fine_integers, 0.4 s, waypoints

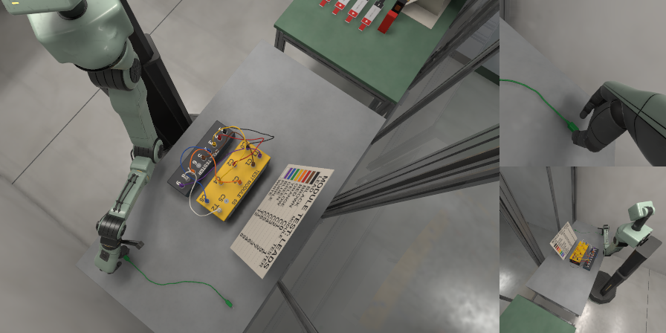R 509 -359 49, -2 -1 -100, 53 -85 0, 16, tips 20 31 148, 21 81 150, 8 52 90, -14 48 80. Base. Camera 659 122 1289, -19 11 -98, 46 89 0
50946,-35915,4869,30162,8578,-300,1624,1964,3119,14845,2053,8071,14978,809,5234,8960,-1373,4817,8000,0,0,0

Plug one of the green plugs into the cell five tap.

51762,-35812,4660,28939,6534,-6812,1643,1989,3133,14825,2021,8052,14986,768,5252,8907,-1373,4817,8012,10,0,3
